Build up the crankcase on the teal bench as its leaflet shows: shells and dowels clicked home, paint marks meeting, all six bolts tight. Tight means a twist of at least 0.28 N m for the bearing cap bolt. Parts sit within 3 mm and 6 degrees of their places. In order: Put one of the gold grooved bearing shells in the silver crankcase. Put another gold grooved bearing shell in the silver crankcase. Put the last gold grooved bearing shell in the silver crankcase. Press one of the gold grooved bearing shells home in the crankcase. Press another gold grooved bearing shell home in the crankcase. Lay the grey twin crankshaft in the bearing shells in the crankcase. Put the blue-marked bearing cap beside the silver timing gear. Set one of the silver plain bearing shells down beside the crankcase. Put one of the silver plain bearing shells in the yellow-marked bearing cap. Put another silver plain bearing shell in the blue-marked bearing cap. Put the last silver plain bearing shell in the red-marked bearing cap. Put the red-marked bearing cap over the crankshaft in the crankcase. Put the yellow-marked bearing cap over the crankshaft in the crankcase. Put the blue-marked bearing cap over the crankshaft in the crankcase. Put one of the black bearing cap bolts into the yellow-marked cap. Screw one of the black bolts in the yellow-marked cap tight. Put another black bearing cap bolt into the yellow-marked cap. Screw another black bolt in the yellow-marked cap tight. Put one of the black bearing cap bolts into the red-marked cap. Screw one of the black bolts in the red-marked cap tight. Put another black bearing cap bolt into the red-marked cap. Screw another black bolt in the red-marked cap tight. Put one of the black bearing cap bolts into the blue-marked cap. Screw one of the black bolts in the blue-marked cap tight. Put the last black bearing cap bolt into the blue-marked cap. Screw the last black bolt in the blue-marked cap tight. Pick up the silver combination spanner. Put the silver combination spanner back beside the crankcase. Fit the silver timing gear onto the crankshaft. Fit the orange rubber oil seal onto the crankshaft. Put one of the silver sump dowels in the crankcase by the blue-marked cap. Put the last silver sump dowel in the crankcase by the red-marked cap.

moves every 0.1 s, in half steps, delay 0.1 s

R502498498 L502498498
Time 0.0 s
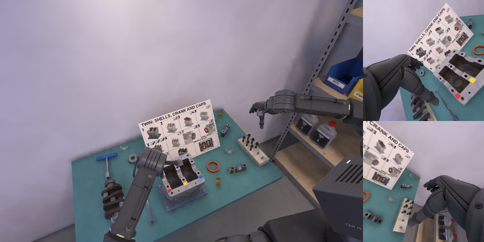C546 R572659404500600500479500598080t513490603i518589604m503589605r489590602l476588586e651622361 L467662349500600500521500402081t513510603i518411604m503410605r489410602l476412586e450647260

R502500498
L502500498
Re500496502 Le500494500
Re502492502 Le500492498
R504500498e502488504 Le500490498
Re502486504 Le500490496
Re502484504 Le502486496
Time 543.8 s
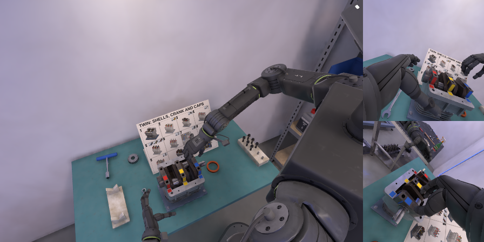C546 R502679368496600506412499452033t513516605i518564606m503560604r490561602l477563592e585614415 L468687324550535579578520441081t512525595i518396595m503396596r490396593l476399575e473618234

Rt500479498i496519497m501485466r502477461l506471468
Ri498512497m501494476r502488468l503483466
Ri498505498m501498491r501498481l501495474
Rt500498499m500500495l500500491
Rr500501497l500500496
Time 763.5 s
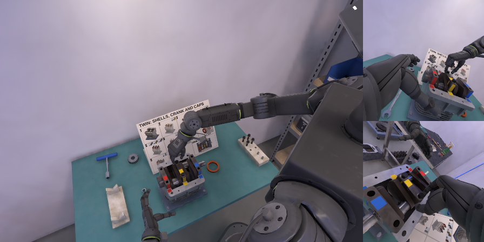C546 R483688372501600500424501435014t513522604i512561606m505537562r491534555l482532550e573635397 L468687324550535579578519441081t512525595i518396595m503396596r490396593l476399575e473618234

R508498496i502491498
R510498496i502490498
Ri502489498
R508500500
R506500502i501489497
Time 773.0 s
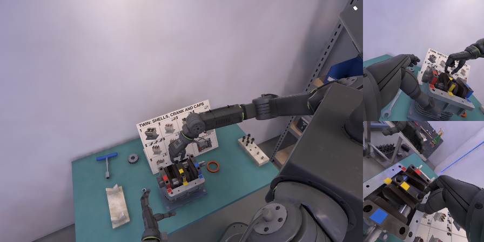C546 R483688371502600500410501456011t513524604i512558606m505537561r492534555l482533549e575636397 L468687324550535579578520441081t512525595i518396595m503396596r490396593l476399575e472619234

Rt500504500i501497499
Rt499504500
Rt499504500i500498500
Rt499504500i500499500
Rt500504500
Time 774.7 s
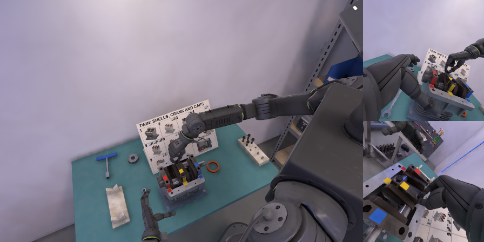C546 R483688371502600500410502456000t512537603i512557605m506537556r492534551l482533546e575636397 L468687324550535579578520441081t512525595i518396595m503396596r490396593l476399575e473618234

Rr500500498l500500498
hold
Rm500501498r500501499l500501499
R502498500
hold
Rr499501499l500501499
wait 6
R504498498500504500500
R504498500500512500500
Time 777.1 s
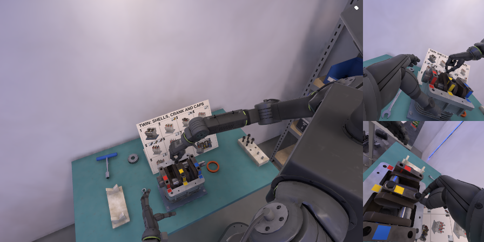C546 R483688372502600499401502490000t512540602i514550603m506538552r491536547l482535543e578640394 L468687324550535579578520441081t512525595i518396595m503396596r490396593l476399575e473618234

R504498500500530502500t501496502i500504502m500499510r500498508l500498507
R504498500500528502500t501501500i500499501m500499508r500498507l501498506
R504498500500528500500t502506497i501494498m500500503r500499502l500499502
R504500500500528500500t501507497m500500497
R504500500500530500500t501505498i501495498l501500498
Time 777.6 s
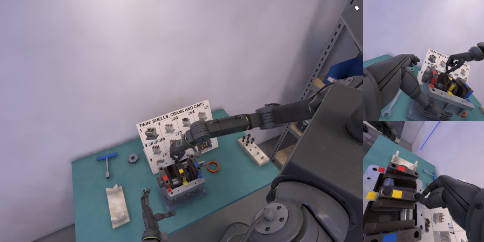C546 R483688372501600499401501510000t513540602i514549604m506537559r491534552l482533547e579643390 L468687324550535579578520441081t512525595i518396595m503396596r490396593l476399575e473619234

R504498500500528500500t501506498i501494498m500500497r500500498l501501498
R504498500500528500500t500497503i499506502m499500505r500499504l500500504
R504498500500528500500t500497501i499502501
R504500500500528500500t500496501i499503501r500500504
R504500500500528500500t500498500i500497500m500500502
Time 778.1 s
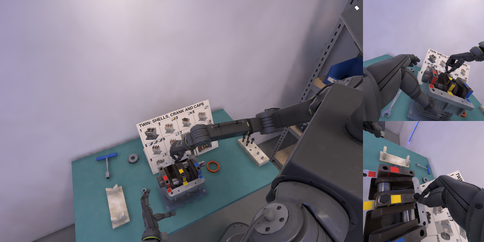C546 R483688372501600498405502530000t513538604i513552605m505536561r491533555l482533550e578646386 L468687324550535579578520441081t512525595i518396595m503396596r490396593l476399575e472619234

R502498500500496500500t500499501
Ri500496501
Ri500496500
R504498502i500495500
Ri501494500
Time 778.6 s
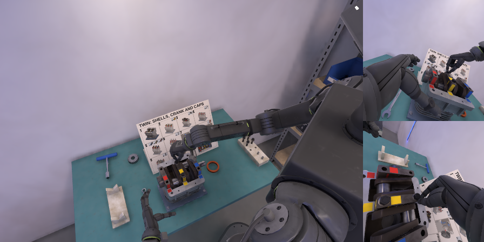C546 R483688372501600498405502531000t512537605i513548606m505536562r491534555l482533550e578647385 L468687324550535579578520441081t512525595i518396595m503396596r490396593l476399575e472619234

R502498500t500495500i500499500
Rt500490499i499506499
Rt500487500i499511499
Rt500490500i499511499
Ri499506500
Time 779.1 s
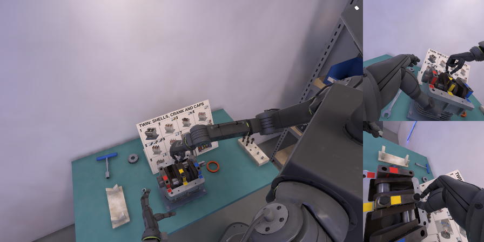C546 R483688372501600498405502530006t512526605i513553605m505536562r491534555l482533550e578646385 L468687324550535579578520441081t512525595i518396595m503396596r490396593l476399575e472619234

Ri500501500
hold
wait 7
R504500498500486500500
R504500496500462500500
R506498496500440500500
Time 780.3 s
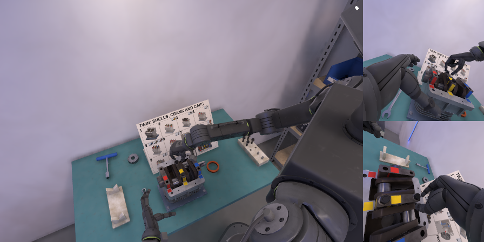C546 R483688372501600498404502527011t513522605i513556605m505536562r491534555l482533550e578646386 L468687324550535579578520441081t512525595i518396595m503396596r490396593l476399575e472619234

R506498498500426500500
R504496500498422500500
R504498498498420500500
R504496494498420502500i501497500
R506496490498420502500i501495500
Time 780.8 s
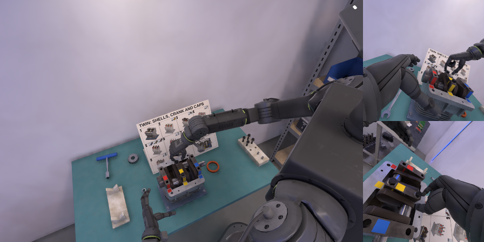C546 R483688372503600500402503481013t513522605i512559605m505536562r491534555l482533550e578640394 L468687325550536579578519441081t512525595i518396595m503396596r490396593l476399575e472619234

R506496486498420500500
R504496492500520500500i501494499
Ri502493499
Ri502494499
Ri501494499
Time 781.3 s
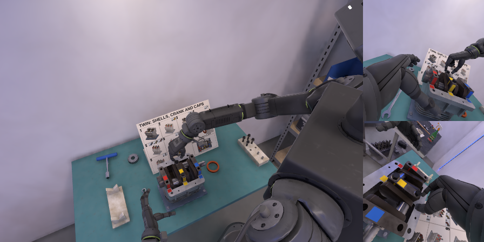C546 R483688373502600501407503464012t512522605i512558606m505536562r491534555l482533550e576636398 L468687324550535579578520441081t512525595i518396595m503396596r490396593l476399575e473618233

hold
R502500498500508500500i501496499e502512488
R502500498500522500500
R504500498500538500500
R506498498500546500500
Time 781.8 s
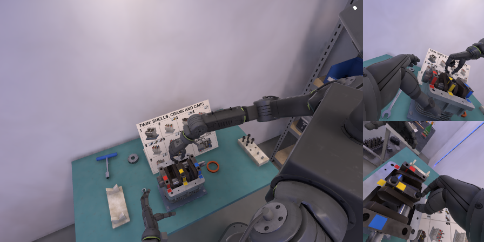C546 R483688372502600500404502471010t512522605i513555605m505536562r491534555l482533550e577638396 L468687324551535579578519441081t512525595i518396595m503396596r490396593l476399575e473619234

R506498500500550500500
R504498500500552500500i500499500
R502500502500546500500
hold
Ri499502500
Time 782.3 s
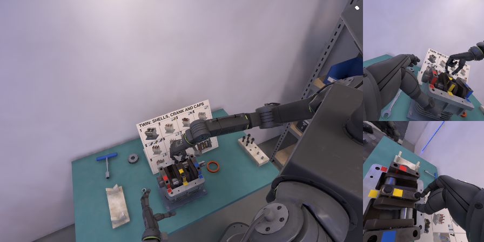C546 R483688372502600499400502504010t512522605i513554605m505536562r491534555l482533550e579643391 L468687324550535579578520441081t512525595i518396595m503396596r490396593l476399575e473619234

R502498500502506502500
hold
Ri500501500
R504498500500500500500
hold
hold
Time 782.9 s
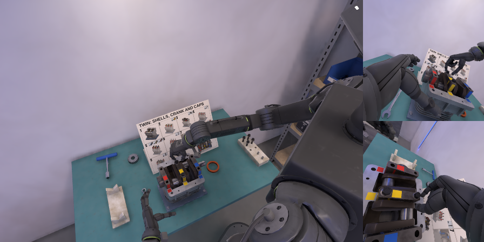C546 R483688372502600499401502511011t512522605i513556605m505536562r491534555l482533550e579644389 L468687324550535579578520441081t512525595i518396595m503396596r490396593l476399575e472619234

Rt500503500i500499500
Rt500506500i500496500
hold
R502498500t500505500i500496500
Rt500505500i500496500
Rt500505500i500496500
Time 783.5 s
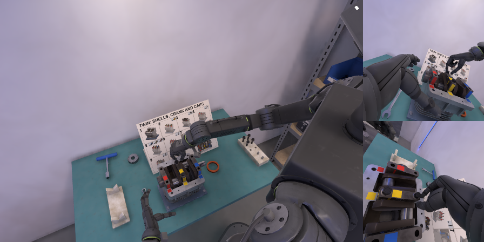C546 R483688372502600499401502511002t513529605i513551605m505536562r491534555l482533550e579644390 L468687324550535579578520441081t512525595i518396595m503396596r490396593l476399575e472619234

Rt500505500i501495500
Rt500505500i501495500
Rt500503499i500497499
Rt501512496i502488496m500500499r500500499l500500499
Rt502521490i504478490m500500497r500500497l500500498
Rt504527485i506472484l501500498
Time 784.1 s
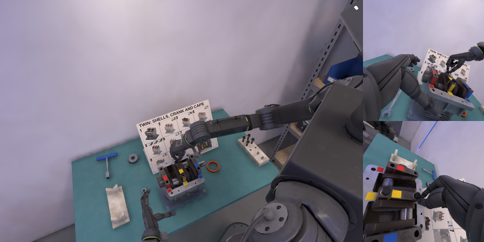C546 R483688372502600499401502511000t513536604i514546605m505536562r491534555l482533550e579644390 L468687324550535579578520441081t512525595i518396595m503396596r490396593l476399575e472619234

Rm500500497r500500498l501500498
Rm500500497r500500498l501500498
Rt506524487r500500498l500500498
Rt506523487m500500497r500500498l500500498
R504498500r500500498l500500498
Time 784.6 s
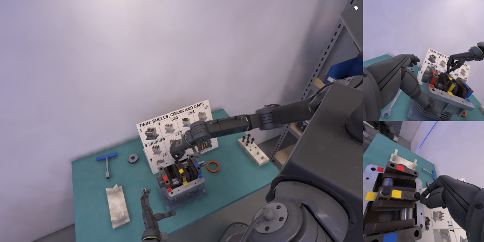C546 R483688372502600499401502511000t509541602i514544605m505537557r492534551l482533546e579644390 L468687324550535579578520441081t512525595i518396595m503396596r490396593l476399575e473619234

Rm500500498r500500498
Ri505475485m500500498r500501498l500501498
Rm500500498r500501498
Rt508517491i503489493m500500498
R502500502i502490493m500500498r500501499l500501499
hold
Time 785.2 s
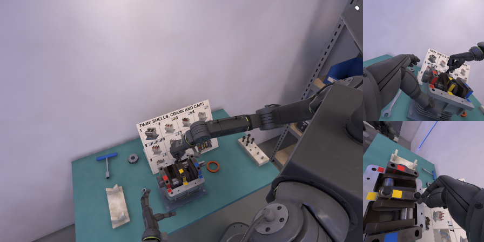C546 R483688372502600499401502511000t508546599i516531599m505538554r492535548l482534544e579644390 L468687324550535579578520441081t512525595i518396595m503396596r490396593l476399575e473619234

Rr500501499
R502498500
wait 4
Rt507513493i502492495
Rt507510495i501494497
Rt507508496i501496498
Rt507507497i501496498
Rt506507497i501496498
R504492500t506506498i500497499
R504472500t505496501i499506502m500499502r500500502l501499502
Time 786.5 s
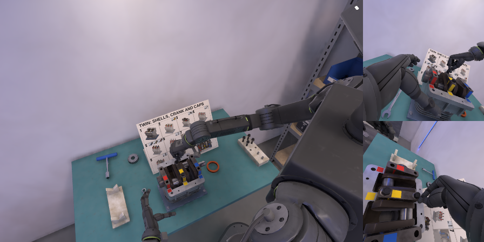C546 R483688372502600499401502511000t508545600i516534600m505538554r492536547l482535543e579644390 L468687324550535579578520441081t512525595i518396595m503396596r490396593l476399575e472619234

R510450504500498500500t505483504i498517504m500499503r500499503
R530434515500490500500t504477504i497523504m500499505r500498507l500499504
R555434528500480500500r500499504l500499503
R581454542500468502500
R600474551500460502500t502493501m500500502r500500502l500500501
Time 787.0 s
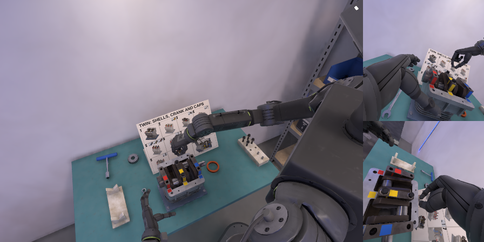C546 R487679374502600500400502506004t510528604i514552604m505537558r492534553l482534547e582641394 L468687324551535579578520441081t512525595i518396595m503396596r490396593l476399575e472619234

R610490555500456502500m500500502l500500501
R614496557498456500500l500500501
R614498557498456500500m500500502r500500501l500500501
R614502557498458500500l500499502
R614508557500462500500
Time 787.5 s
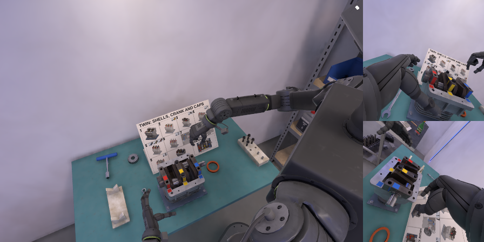C546 R508675385501600500403501477013t512521605i513558605m505537561r492534555l482533548e603633406 L469687324550535579578520441081t512525595i518396595m503396596r490396593l476399575e472619234

R614516559500468500500m500500501
R612528557500476500500
R608538557498486500500
R606546555
R604550553
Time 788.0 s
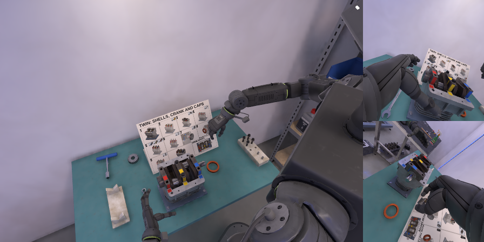C546 R530679397500600500410500457014t512521605i513558605m505536562r492534555l482532550e623621411 L469687324550535579578520441081t512525595i518396595m503396596r490396593l476399575e472619234

R604552553
R602552551
R602554553
R600554551
R600556551
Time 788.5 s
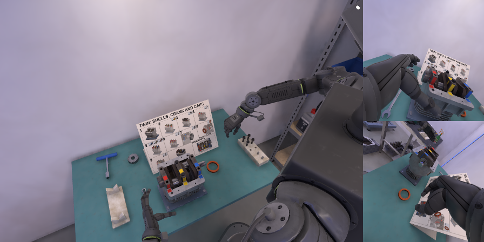C546 R551690408500600499410500456014t512521605i513558605m505536562r492534555l482532550e636614409 L469687324550536579578520441081t512525595i518396595m503396596r490396593l476399575e472619234

R600554551
R602556551
R597558549
R589568545
R573576538502500500500
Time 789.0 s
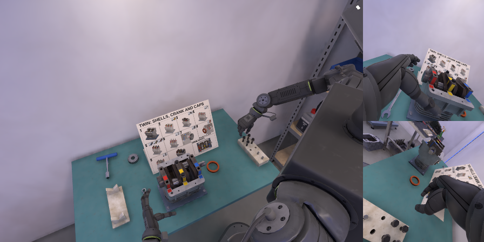C546 R571702419500600499410500456014t512521605i513558605m505536562r492534555l482532550e642612406 L469687324550536579578520441081t512525595i518396595m503396596r490396593l476399575e472619234

R549582525e482552485
R526578511
R510564504
R502548498
R500532498
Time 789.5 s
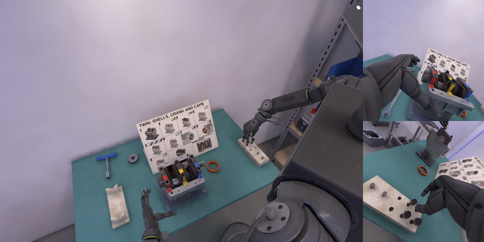C546 R581718425499600499410499456014t512521605i513558605m505536562r492534555l482532550e639622403 L469687325550536579578520441081t512525595i518396595m503396596r490396593l476399575e472619234

R500524498
R500518498
R500514498
R500510498
R502506498
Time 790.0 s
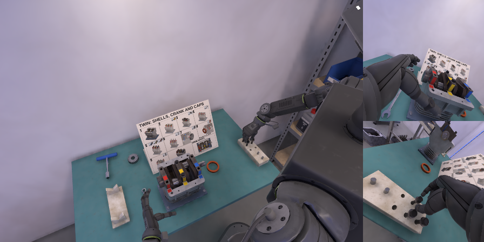C546 R581723424500600500410500456014t512521605i513558605m505536562r492534555l482532550e636626401 L469687324550536579578520441081t512525595i518396595m503396596r490396593l476399575e472619234

R502504498
hold
hold
hold
hold
hold
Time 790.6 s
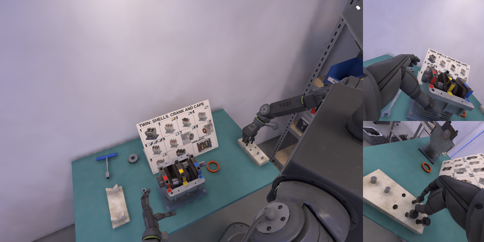C546 R581725424500600500410500456014t512521605i513558605m505536562r492534555l482532550e636627401 L469687325550536579578520441081t512525595i518396595m503396596r490396593l476399575e472619234

R500498498
R498498496
hold
hold
hold
hold
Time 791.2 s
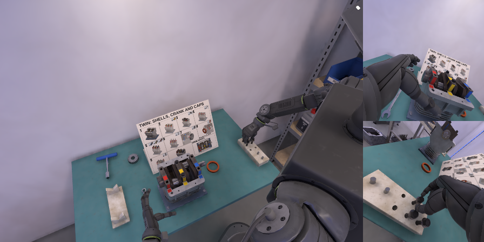C546 R581724424500600500410500456014t512521605i513558605m505536562r492534555l482532550e636627401 L469687325550536579578520441081t512525595i518396595m503396596r490396593l476399575e472619234

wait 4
Rt501502500
Rt500506500i500496500
hold
Rt500505500i500496500
Rt500505500i500496500
Rt500505500i500496500
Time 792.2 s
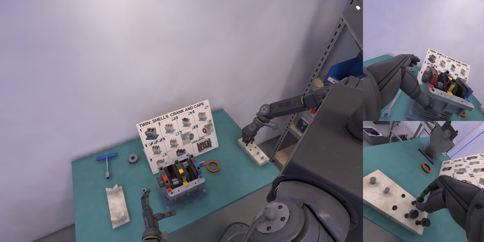C546 R581724424500600500410500456006t512526605i513554605m505536562r492534555l482532550e636627401 L469687325550536579578520441081t512525595i518396595m503396596r490396593l476399575e472619234

Rt500503500i500496500
R500500500t501504498i501496498
Rt501510496i501491496m500500498r500500498l500501498
Rt502515494i503486495m500500497l501500498
Ri502487496r500500497l501501498
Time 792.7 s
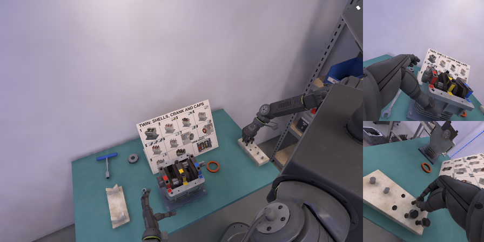C546 R581724424500600500410500456002t513529604i513552605m505537562r492534555l482533550e636627401 L469687324550536579578520441081t512525595i518396595m503396596r490396593l476399575e472619234

R502498498m500500497l501500498
Rr500500498
Rm500500497r500500498l500500498
hold
Rm500500497r500500498l500500498
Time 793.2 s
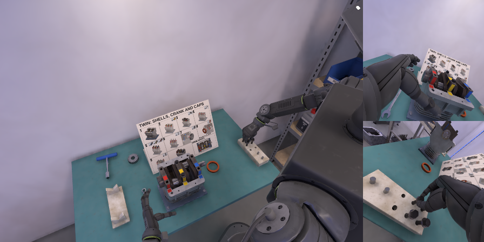C546 R581724424500600500410500456001t513530604i513552605m505537557r492534551l483533546e636627401 L469687324550536579578520441081t512525595i518396595m503396596r490396593l476399575e472619234

hold
Rm500500498r500500498l500501498
hold
Rm500501498r500501499
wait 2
R502492498t501513496r499501499l500501499
R502482498
R502470498
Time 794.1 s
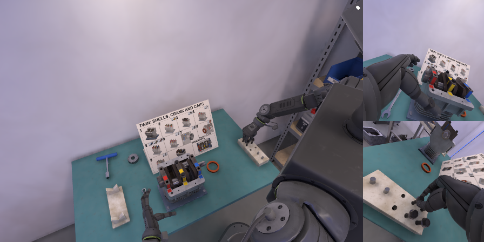C546 R581724424500600500410500456002t513530604i513552605m505538553r492535548l482534543e636627401 L469687325550536579578520441081t512525595i518396595m503396596r490396593l476399575e472619234

R502462500
R500460498
R502460498
R500456498
R500444498
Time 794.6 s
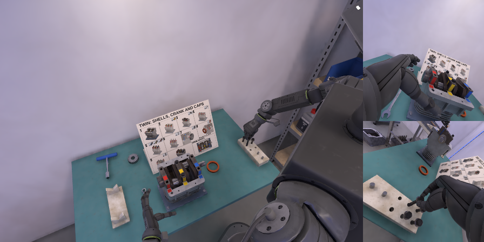C546 R581717424500600500410500456002t513530604i513552605m505538553r491535547l482535543e640621403 L469687325550536579578520441081t512525595i518396595m503396596r490396593l476399575e472619234

R498422496
R494402492
R481392483
R469392469
R453398457
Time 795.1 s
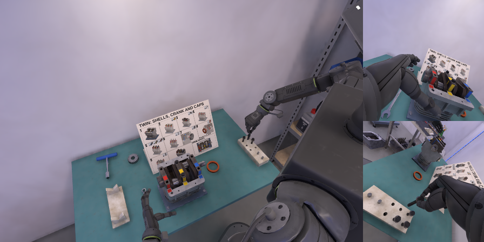C546 R579699423500600501410500456002t513530604i513552605m505538553r491535547l482535543e645608406 L469687325550536579578520441081t512525595i518396595m503396596r490396593l476399575e472619234

R442406448498498500500
R436412442
R432416440
R430422436500496502500
R426428434500496502500
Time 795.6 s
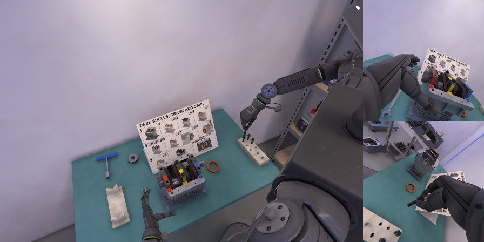C546 R566680412501600500410501456002t513530604i513552605m505538553r491535547l482535543e646597408 L469687325550536579578520441081t512525595i518396595m503396596r490396593l476399575e472619234

R422440428500496502500
R420450424498496500500
R416462420498496500500e454564511
R414472419500496500500
R413478417500494502500
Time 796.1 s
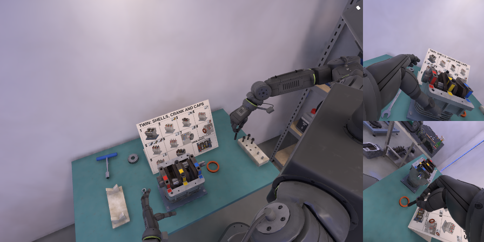C546 R550670397501600500412501453002t513530604i513552605m505538553r491535547l482535543e641604410 L469687324550536579578520441081t512525595i518396595m503396596r490396593l476399575e472619234

R413478415500494502500
R413478415500494502500
R413478415
R411478417500496502500
R411480417500496502500
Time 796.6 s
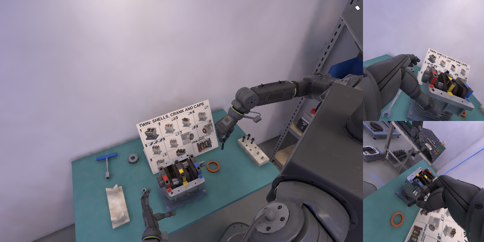C546 R532666380500600500414500449002t513530604i513552605m505538553r491535547l482535543e625621410 L469687324550536579578520441081t512525595i518396595m503396596r490396593l476399575e472619234

R408482423500496500500
R404488427500496500500
R400492433
R398498439
R396502443
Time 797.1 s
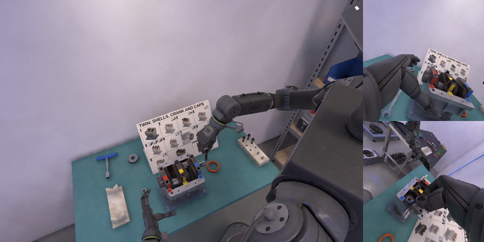C546 R514663366501600500415501447002t513530604i513552605m505538553r491535547l482535543e600633406 L468687324550536579578520441081t512525595i518396595m503396596r490396593l476399575e472619234

R394504447
R392506449
R393508451
R393508451
R395510451e399474457
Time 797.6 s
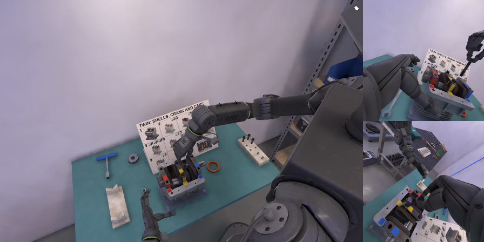C546 R491665355501600500415501447002t513530604i513552605m505538553r491535547l482535543e576636397 L468687324550536579578520441081t512525595i518396595m503396596r490396593l476399575e472619234

R405516457
R421522466
R451530479t500512495i502486495r500501500
R478532493
R496524500
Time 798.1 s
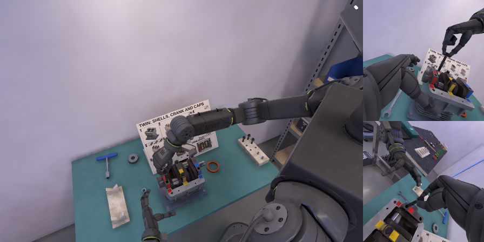C546 R471669346501600500415501447002t512530604i513551605m505538553r491536547l482535543e559633388 L468687324550535579578520441081t512525595i518396595m503396596r490396593l476399575e473618234

R504514502
hold
hold
Rt502513496
hold
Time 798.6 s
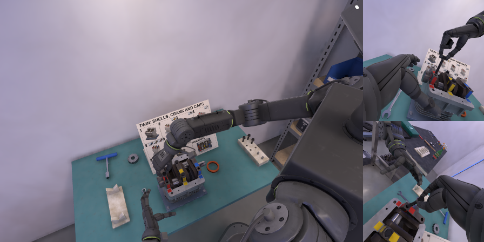C546 R471672346500600500415500447002t512530604i513551605m505538553r491536547l482535543e559634387 L468687324550535579578520441081t512525595i518396595m503396596r490396593l476399575e473618234

hold
hold
R504496502
R504496504
hold
R504498502
